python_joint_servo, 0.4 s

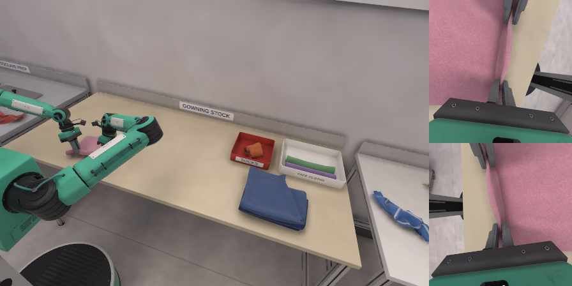R joints 104 27 -115 98 -54 66 -41, 524 -55 38, -31 25 -92, 95 17 -28, 9. L joints 107 37 -117 110 -61 57 -19, 495 88 37, -21 -34 -92, -95 -17 28, 8. Torso joints 529. Base. Camera -225 -852 901, 76 18 -62, 28 -96 7
right.servo_j([1.823, 0.478, -2.011, 1.711, -0.950, 1.157, -0.715])
right.gripper.move(0.009)
left.servo_j([1.864, 0.645, -2.049, 1.923, -1.061, 0.989, -0.328])
left.gripper.move(0.008)
torso.move(0.529)
base.move(0.000, 0.000, 0.000)

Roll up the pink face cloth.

right.servo_j([1.748, 0.400, -1.981, 1.499, -0.772, 1.400, -0.789])
left.servo_j([1.771, 0.621, -1.990, 1.745, -0.816, 1.173, -0.473])
left.gripper.move(0.009)
